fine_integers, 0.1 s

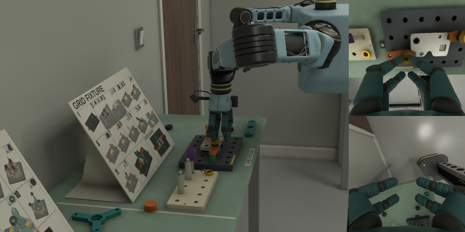R 347 -348 150, 0 1 -100, -97 25 0, 30, tips 19 -23 109, 19 23 109, -19 23 109, -19 -22 109. L 334 202 88, 1 0 -100, -4 -100 0, 13, tips 19 13 131, 19 -16 131, -19 -10 131, -19 10 131. Base. Camera 89 1582 596, 26 -92 -30, -97 -25 -5
34747,-34839,15010,-19161,24827,41,2980,1857,-2270,10895,1857,2329,10902,-1857,2307,10889,-1857,-2244,10862,33408,20209,8776,31379,-686,194,1304,1899,1327,13074,1857,-1597,13100,-1857,-1039,13097,-1857,973,13128,0,0,0

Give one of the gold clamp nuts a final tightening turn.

34874,-34765,15001,-19174,24844,33,2975,1857,-2265,10894,1857,2351,10902,-1857,2251,10821,-1857,-2245,10868,33635,21199,7978,30137,-8785,-103,0,1799,1327,13074,1857,-1497,13100,-1857,-1051,13096,-1857,873,13028,2,11,1
